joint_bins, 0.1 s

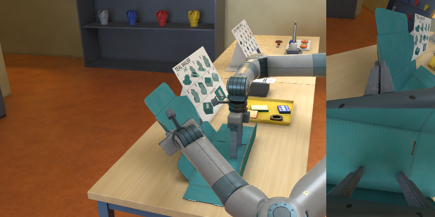R joints 81 21 -86 112 -97 94 -89, 509 -21 795, 0 0 -100, 0 -100 0, 90. L joints 54 55 -49 106 94 -39 9, 700 181 931, 52 -77 -38, -61 -64 47, 2. Torso joints 580. Base. Camera 282 1271 1511, 35 -86 -38, -93 -35 -5

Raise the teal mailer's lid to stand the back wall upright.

128 128 128 128 128 128 128 180 128 128 128 128 128 128 128 0 128 128 128 128
